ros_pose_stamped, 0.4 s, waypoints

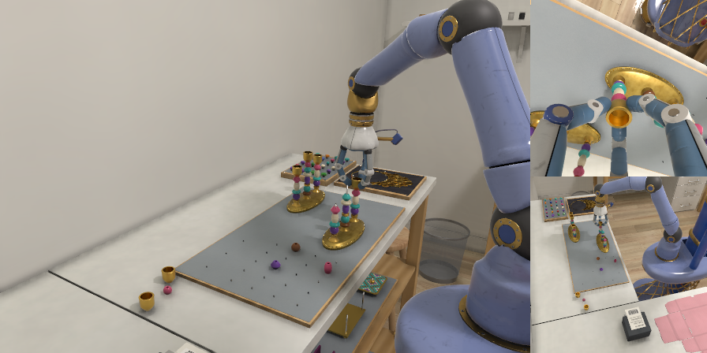R 442 -288 955, 0 0 -100, 12 99 0, 22, tips 0 -19 146, 17 9 147, -17 10 146. Base. Camera 91 715 1330, 50 -80 -33, -85 -53 0
pose: {position: {x: 0.4419, y: -0.2885, z: 0.9549}, orientation: {x: -0.060, y: -0.998, z: 0.001, w: 0.001}}
gripper: {position: 0.0221}
thumb: {thumb_x: 0.0000, thumb_y: -0.0185, thumb_z: 0.1463}
index: {index_x: 0.0171, index_y: 0.0088, index_z: 0.1468}
middle: {middle_x: -0.0165, middle_y: 0.0103, middle_z: 0.1458}
base: {forward: 0.0000, left: 0.0000, turn_left: 0.000}

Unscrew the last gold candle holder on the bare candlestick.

pose: {position: {x: 0.4420, y: -0.2886, z: 0.9549}, orientation: {x: 0.219, y: -0.976, z: 0.001, w: 0.002}}
gripper: {position: 0.0076}
thumb: {thumb_x: 0.0000, thumb_y: -0.0071, thumb_z: 0.1414}
index: {index_x: 0.0011, index_y: -0.0012, index_z: 0.1378}
middle: {middle_x: -0.0015, middle_y: 0.0040, middle_z: 0.1382}
base: {forward: 0.0000, left: 0.0002, turn_left: 0.000}
